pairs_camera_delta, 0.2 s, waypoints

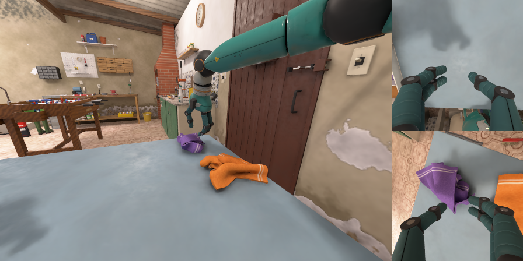R 2 -10 550, -11 78 61, 72 49 -49, 40, tips 0 -29 146, 12 28 146, -12 28 147. L -301 80 154, 0 96 30, 94 -10 32, 40, tips 0 29 146, 12 -28 146, -12 -28 146. Base. Head -20 17. Camera 263, 0 -96 -29

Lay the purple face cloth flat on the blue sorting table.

R: position x=+2 y=+5 z=-1 rotation rx=-2.4 ry=+5.8 rz=+5.0 grip=-8 thumb thumb_x=+0 thumb_y=+4 thumb_z=+0 index index_x=+0 index_y=-3 index_z=+0 middle middle_x=+0 middle_y=-3 middle_z=+0 | L: position x=+0 y=+0 z=+0 grip=-1 thumb thumb_x=+0 thumb_y=+0 thumb_z=+0 index index_x=+0 index_y=+0 index_z=+0 middle middle_x=+0 middle_y=+0 middle_z=+0 | base forward=+0 left=+0 turn_left=+0.0
